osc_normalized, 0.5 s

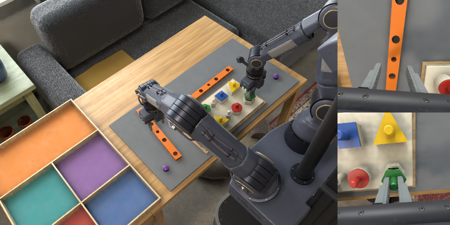R 353 -141 83, 0 0 -100, 0 -100 0, 15. L 517 267 81, 0 0 -100, -11 -99 0, 50. Base. Camera -159 672 1233, 48 -34 -81, -65 -75 -7

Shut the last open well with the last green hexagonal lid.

[0.003, -0.004, -0.027, 0.000, 0.000, 0.000, 0.83, 0.000, 0.000, 0.000, 0.000, 0.000, 0.000, 0.09, 0.000, 0.000, 0.000]
